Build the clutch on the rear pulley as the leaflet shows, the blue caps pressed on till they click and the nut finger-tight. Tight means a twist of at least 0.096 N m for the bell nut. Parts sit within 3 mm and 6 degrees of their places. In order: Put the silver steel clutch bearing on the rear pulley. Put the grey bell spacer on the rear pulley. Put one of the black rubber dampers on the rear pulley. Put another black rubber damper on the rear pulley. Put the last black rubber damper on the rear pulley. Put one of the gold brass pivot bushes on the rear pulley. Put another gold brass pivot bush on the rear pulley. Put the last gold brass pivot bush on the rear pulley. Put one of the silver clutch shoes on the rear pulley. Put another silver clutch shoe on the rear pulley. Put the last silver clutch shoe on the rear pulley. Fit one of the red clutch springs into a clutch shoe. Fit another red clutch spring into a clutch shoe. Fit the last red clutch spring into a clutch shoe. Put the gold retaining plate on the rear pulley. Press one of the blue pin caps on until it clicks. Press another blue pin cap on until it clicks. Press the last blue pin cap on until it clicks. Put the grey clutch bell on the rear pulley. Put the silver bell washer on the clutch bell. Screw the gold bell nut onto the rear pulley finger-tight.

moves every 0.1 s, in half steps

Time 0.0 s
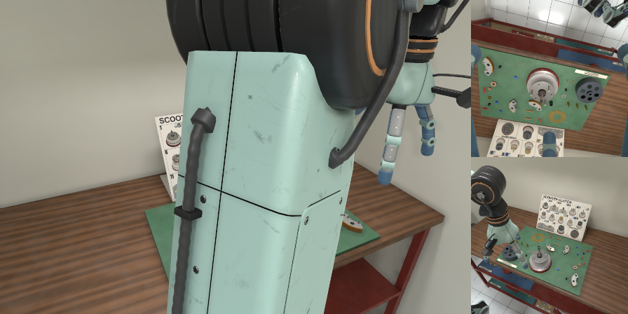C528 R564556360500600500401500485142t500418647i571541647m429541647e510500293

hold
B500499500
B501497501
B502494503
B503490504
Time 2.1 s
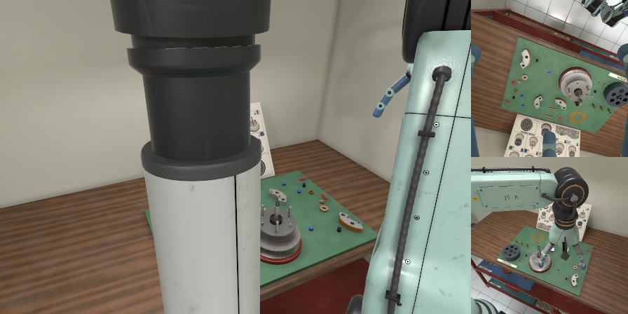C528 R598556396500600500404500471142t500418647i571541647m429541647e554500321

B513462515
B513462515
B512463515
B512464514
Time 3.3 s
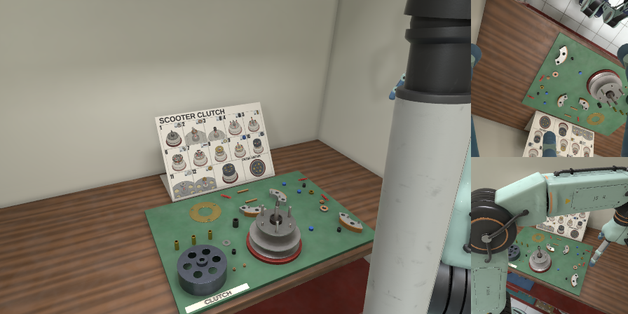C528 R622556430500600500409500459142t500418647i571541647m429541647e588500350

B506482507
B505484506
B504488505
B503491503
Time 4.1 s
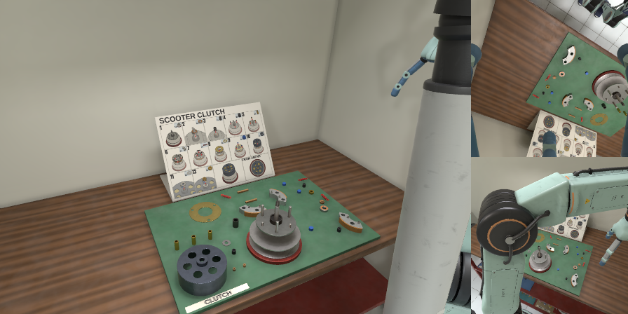C528 R627556436500600500410500457142t500418647i571541647m429541647e594500356

hold
hold
hold
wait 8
R489512503t500503500i497498500m503498500
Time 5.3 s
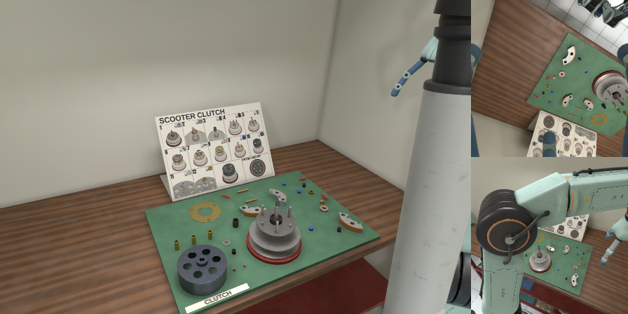C528 R626556436500600500410500457142t500418647i571541647m429541647e594500356

R476528507500502500500t500512500i490494500m510494500
R462552510500506500500i490494500m510494500
R451576513500510500500t500510499i491495499m509495499
R446586520500512500500t500507499i491495499m509495499
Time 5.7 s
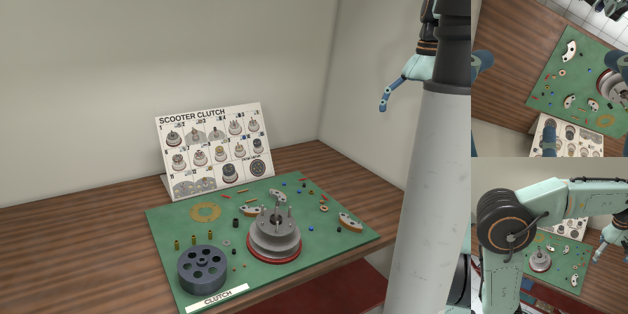C528 R617569439500600500407500462120t500432646i559534647m441534647e592500356

R446590523500512500500t500506500i490495500m510495500
R444590520501510501500t500505500i489494500m511494500
R444588514501510501500t500506500i489494500m511494500
R444588514501512501500t500507500i490494500m510494500
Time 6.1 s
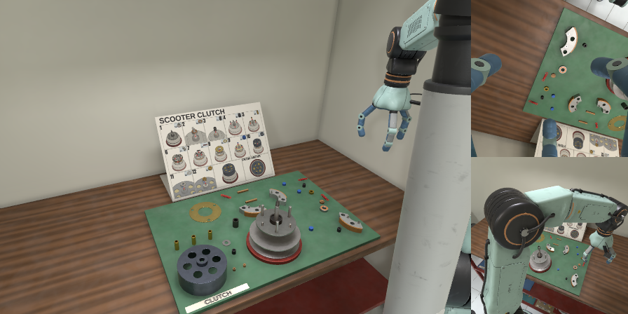C528 R606587443500600499405500469099t500438646i548528647m452528647e591501361

R442590519501512501500t500508500i490494499m510494499
R441592520500512500500t500509500i490494495m510494495
R441592520500512500500t500509500i490494491m510494491
R444588520503510500500t500509500i488493487m512493487
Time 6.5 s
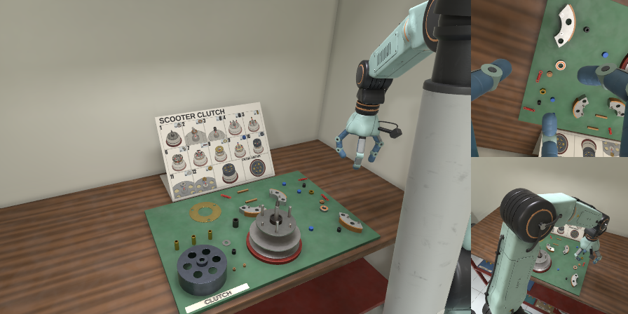C528 R592610448501600499402500479068t500450646i533519640m467519640e589505371

R448588519501510501500t500512496i490494491m510494491
R456582516501508501500t500512493i496498495m504498495
R463580511t500512489i497498498m503498498
R468578507t500511489
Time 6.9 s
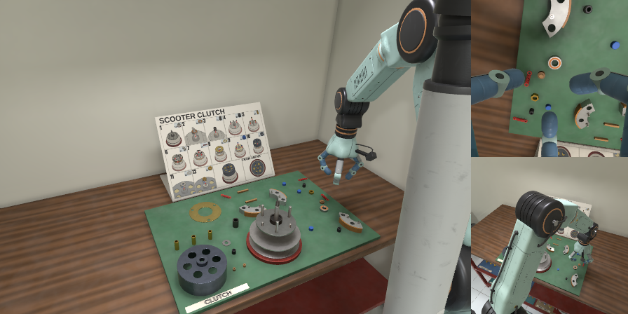C528 R582628451501600499401500484047t500465638i526515633m474515633e586511382

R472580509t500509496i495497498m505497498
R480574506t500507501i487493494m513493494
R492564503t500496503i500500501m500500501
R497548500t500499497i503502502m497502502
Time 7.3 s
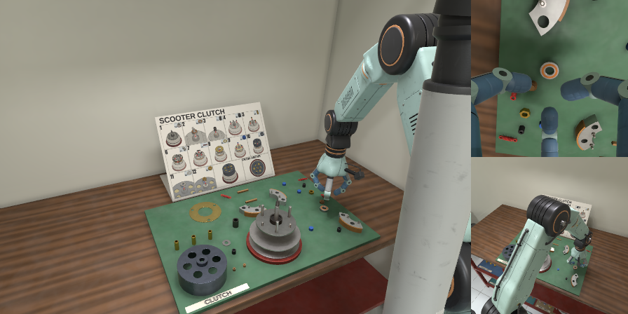C528 R579644452500600499401500484034t500470636i519511631m481511631e583518391

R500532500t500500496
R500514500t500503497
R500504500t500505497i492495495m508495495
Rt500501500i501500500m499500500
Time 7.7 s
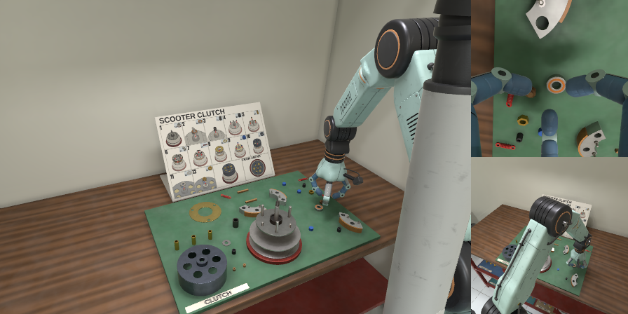C528 R579647452500600500401500484037t500472632i523513632m477513632e583520393

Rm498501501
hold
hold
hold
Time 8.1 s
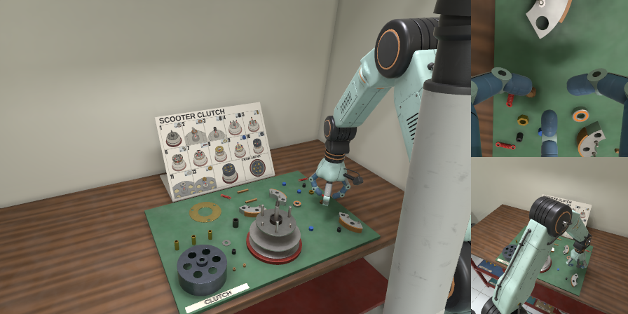C528 R579647452500600500401500484039t500472633i524514632m476514633e583520393

hold
R497480500
R493462501500504500500
R483466506500526500500
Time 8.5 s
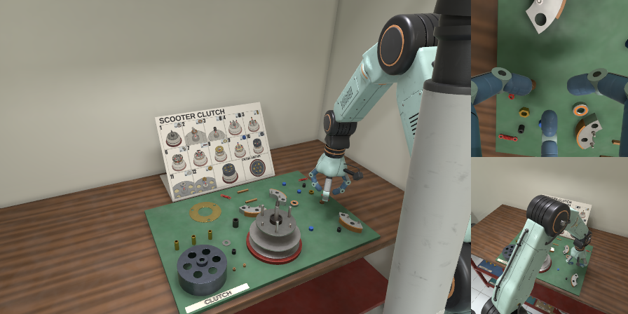C528 R578642452500600500401500487040t500472633i524514632m476514633e583518391

R475482511500544500500
R477510511500538500500
R486536506500522500500
R494538503500510500500
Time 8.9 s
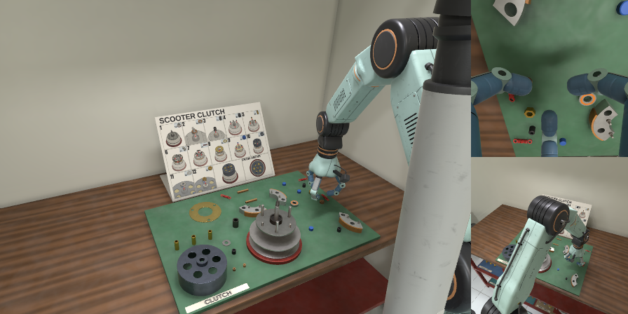C528 R573645454500600500401500511040t500472633i524514632m476514633e581520393

R499526501
R500512500
R500506500
hold
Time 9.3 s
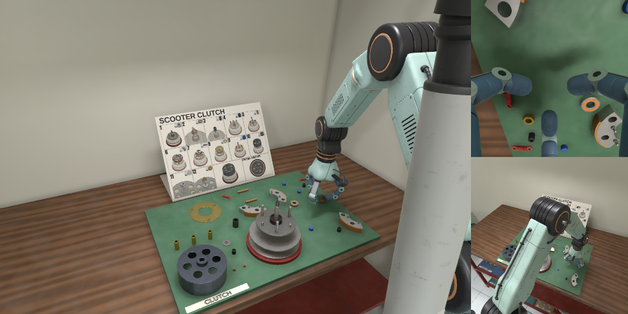C528 R573648454500600500401500512040t500472633i524514632m476514633e580522395

hold
R492476503
R477456509
R449462512500506500500
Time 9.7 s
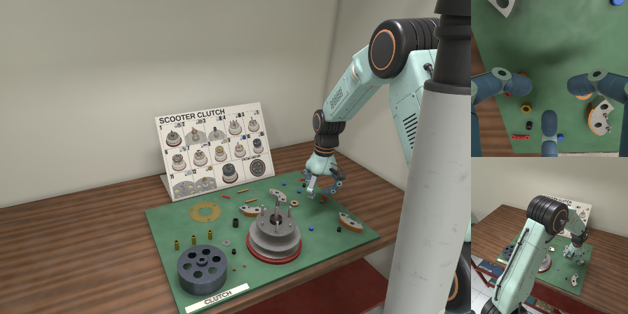C528 R570642455500600500401500513040t500472633i524514632m476514633e580520393

R425480516499512501500
R428512516499510501500
R448536513500506500500
R473538507
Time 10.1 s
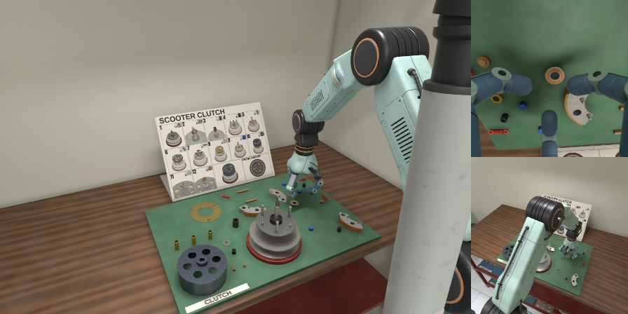C528 R556646458501600500402501519040t500472633i524514632m476514633e574524395

R492528503
R500514500
R501506499
hold
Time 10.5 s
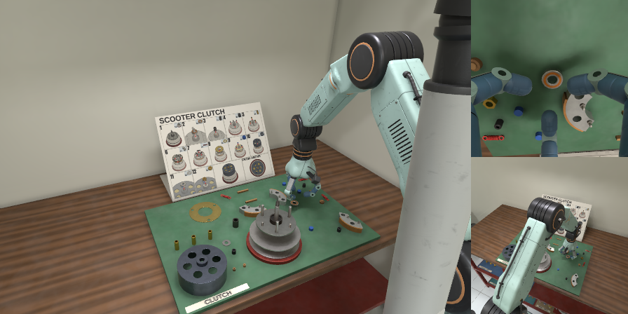C528 R556648458500600500402500519040t500472633i524514632m476514633e573526397

hold
R496518501
R493538504
R494544506
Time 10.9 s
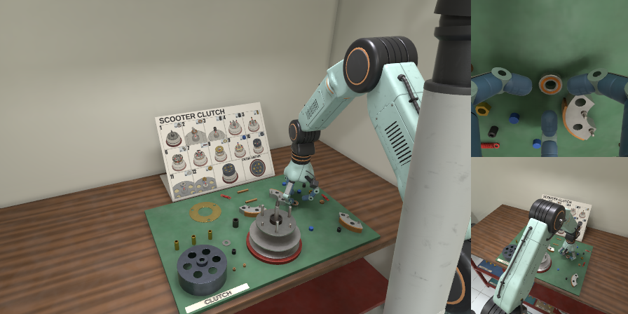C528 R555654459500600500402500519040t500472633i524514632m476514633e572529399

R500540503
R501526501
R500512503
hold
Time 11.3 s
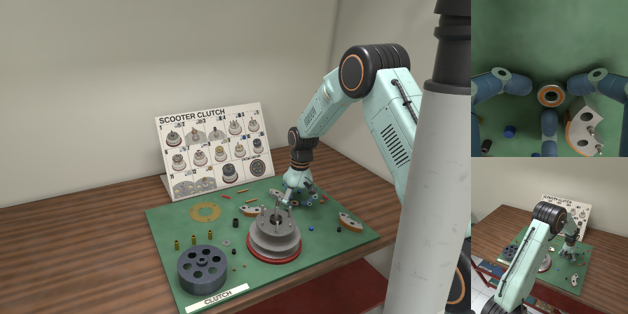C528 R555659459500600500402500519040t500472633i524514632m476514633e571532402

R500502500
Rt500506500i496498500m505497500
hold
Ri496498500
Rt500503500i496498500m505497500
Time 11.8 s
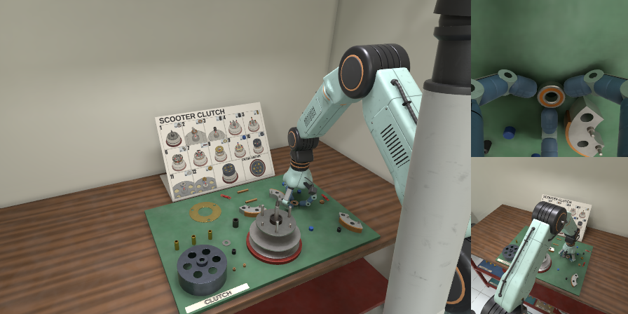C528 R555659459500600500402500519030t500478633i521512633m480511633e571533402

Rt500502500i496498500m505497500
Rt500502500i496498500
Rt500503500i499500500m501500500
Rt500500499i498499498m503499498
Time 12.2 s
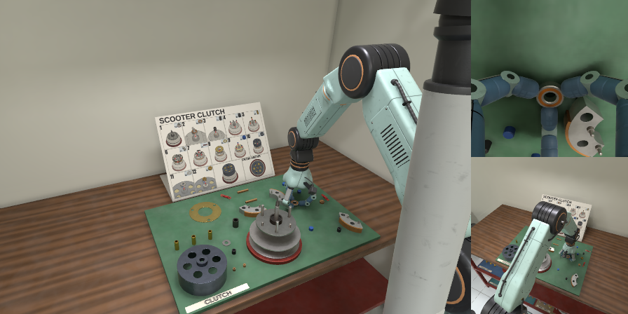C528 R555659459500600500402500519025t500480633i519511633m483510633e571533402

Rt500502498i495497497m505497497
Rt500502497i494496496m507496495
Rm506497496
Ri495498497m505498497
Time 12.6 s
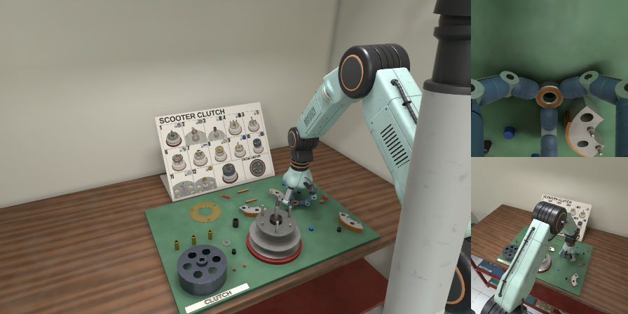C528 R555659459500600500402500519023t500479632i518510632m484509632e571533402

hold
Rt500503499
hold
R500496500
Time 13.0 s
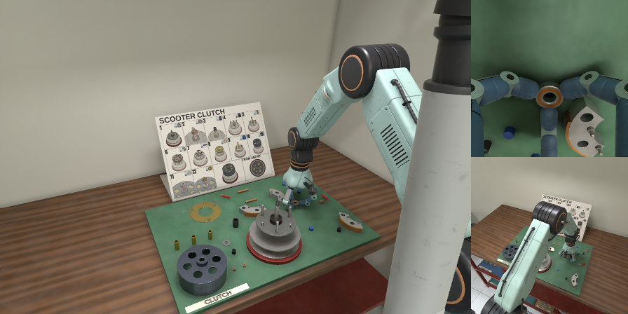C528 R555659459500600500402500519023t500479632i518510632m484509632e571533402

R497478497
R493454493
R486432477
R477420458
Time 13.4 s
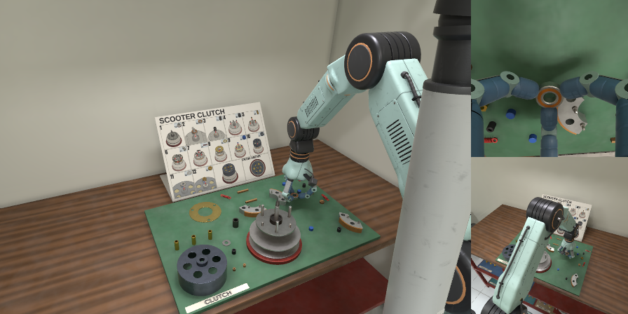C528 R553649457500600500402500519023t500479632i518510632m484509632e571526397

R470420439
R466426429499502501500
R461432422499504501500
R461436417499504499500
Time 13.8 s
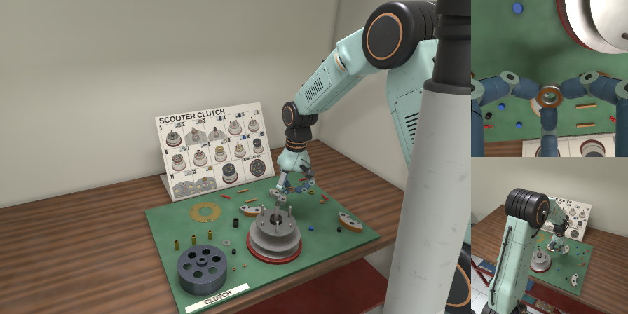C528 R545631440500600501402499521023t500479632i518510632m484509632e572513381

R460440415499504499500
R457440415
R461446420497502500500
R469454427497504500500
